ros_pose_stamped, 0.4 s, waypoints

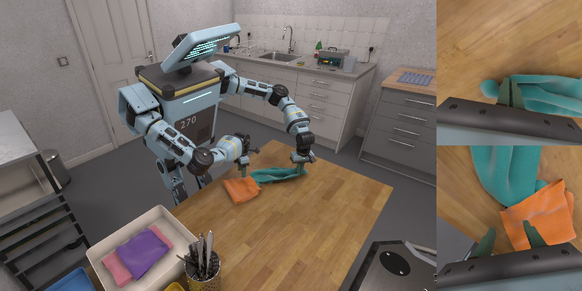R 273 143 804, 4 -2 -100, 85 -52 5, 58. L 504 363 801, 0 0 -100, -67 -74 0, 3. Base. Camera 930 -661 1651, -61 58 -54, 71 70 -4
right_pose: {position: {x: 0.2728, y: 0.1430, z: 0.8043}, orientation: {x: 0.872, y: 0.489, z: 0.015, w: 0.018}}
right_gripper: {position: 0.0581}
left_pose: {position: {x: 0.5037, y: 0.3627, z: 0.8006}, orientation: {x: -0.934, y: 0.358, z: 0.000, w: 0.002}}
left_gripper: {position: 0.0030}
base: {forward: 0.0000, left: 0.0000, turn_left: 0.000}

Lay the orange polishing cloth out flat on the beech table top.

right_pose: {position: {x: 0.2760, y: 0.1412, z: 0.8014}, orientation: {x: 0.886, y: 0.463, z: 0.014, w: 0.026}}
left_pose: {position: {x: 0.5038, y: 0.3628, z: 0.8007}, orientation: {x: -0.934, y: 0.358, z: 0.000, w: 0.002}}
left_gripper: {position: 0.0052}
base: {forward: 0.0000, left: 0.0001, turn_left: 0.000}
